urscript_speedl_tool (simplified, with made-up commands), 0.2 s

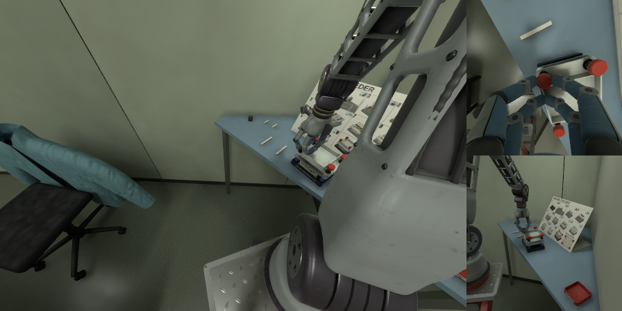R 280 416 432, 0 100 0, 94 0 34, 18, tips 18 -17 146, 18 17 146, -18 6 145, -18 -3 146. Base. Camera 527, 0 73 69, 100 0 0

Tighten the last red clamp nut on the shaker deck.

speedl(in_tool([0.008, -0.023, 0.001, -0.01, 0.00, 1.17]), a=5)
rq_move(249)
set_thumb([0.000, 0.000, 0.000])
set_index([0.000, 0.000, 0.000])
set_middle([0.000, 0.000, 0.000])
set_ring([0.000, 0.000, 0.000])
set_base([0.000, 0.000, 0.00])
